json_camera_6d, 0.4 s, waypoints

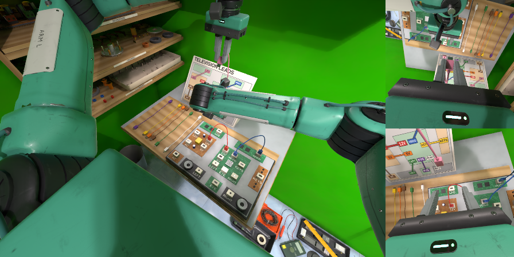R 112 -71 666, 40 11 91, 79 47 -40, 55. L 92 -232 502, 0 64 77, -79 -47 39, 17. Base. Head 32 50. Camera 708, 0 -64 -77
{"right": {"position": [0.112, -0.071, 0.666], "rotation": [0.470, -0.877, -0.101, 0.789, 0.468, -0.398], "gripper": 0.055}, "left": {"position": [0.092, -0.232, 0.502], "rotation": [-0.613, 0.609, -0.504, -0.790, -0.474, 0.389], "gripper": 0.017}, "base": [0.000, 0.000, 0.000], "head": [0.560, 0.869]}

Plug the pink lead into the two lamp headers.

{"right": {"position": [0.110, -0.073, 0.667], "rotation": [0.469, -0.878, -0.100, 0.792, 0.468, -0.392], "gripper": 0.055}, "left": {"position": [0.110, -0.219, 0.494], "rotation": [-0.613, 0.609, -0.503, -0.790, -0.471, 0.393], "gripper": 0.000}, "base": [0.000, 0.000, 0.000], "head": [0.560, 0.867]}
